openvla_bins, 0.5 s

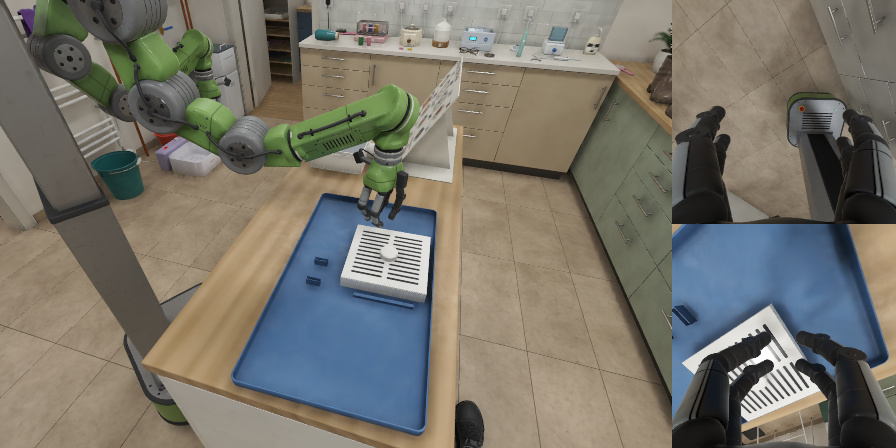R 104 -21 809, -2 76 65, 70 -45 55, 26, tips 19 -21 147, 18 21 147, -18 21 147, -18 -21 146. L -449 -382 1267, -1 77 64, 65 49 -58, 126, tips 18 74 147, 18 -74 147, -18 -74 147, -18 74 147. Base. Camera 581, 1 -77 -64

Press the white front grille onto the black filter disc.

139 172 86 128 126 127 53 128 128 128 128 128 128 128 128 128 128 128 128 128 128 128 128 128 128 255 128 128 128 128 128 128 128 128 128 128 128 128 128 128 128
